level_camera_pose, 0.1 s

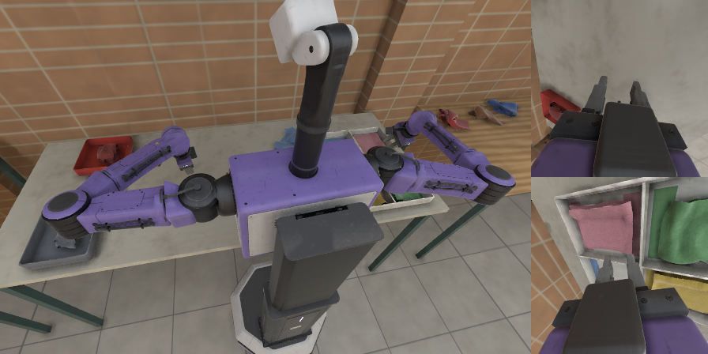R 587 732 843, -9 90 42, 26 43 -87, 28. L -287 724 670, -7 94 34, 36 34 -87, 44. Base. Camera 1667, 2 76 65, 100 -3 0
R647683461491590542526543413028 L428681418493594534536534413044 B500500500

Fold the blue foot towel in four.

R646680461492593537527538412028
